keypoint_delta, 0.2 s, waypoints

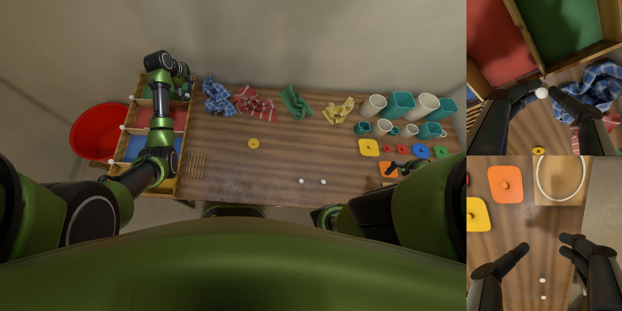R 609 710 170, 0 100 0, 2 0 -100, 45, tips 0 -32 146, 12 30 147, -12 30 147. L -216 711 584, 0 100 0, 56 0 83, 11, tips 0 14 146, 12 -12 146, -12 -16 146. Base. Head 0 69. Camera 836, 0 93 36, 100 0 0

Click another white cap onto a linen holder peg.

R500500500500500505500500496t500500500i500500500m500500500 L501502501493499491506499509t500495498i500501500m500507497 E500500
